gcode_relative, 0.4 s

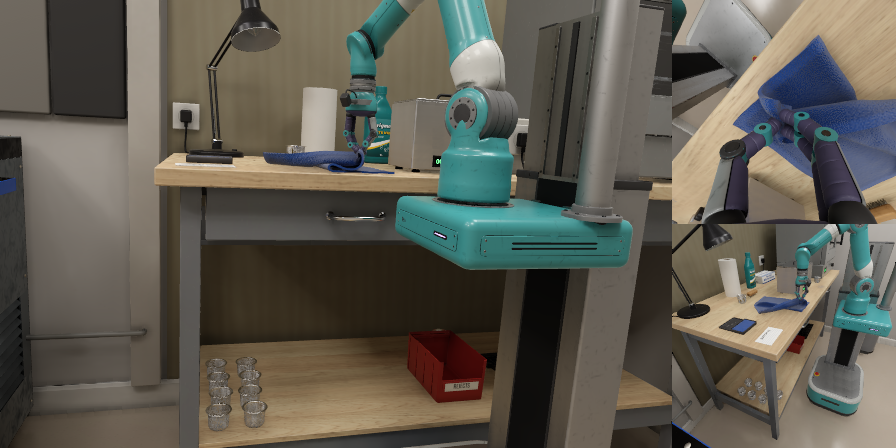R 195 -300 958, 0 0 -100, 75 -66 0, 0, tips 0 -10 122, 10 2 123, -10 3 124. Camera 546 859 976, -25 -95 -16, -97 25 5

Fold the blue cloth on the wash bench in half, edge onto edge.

G91 G1 X-12.2 Y1.1 Z-19.6
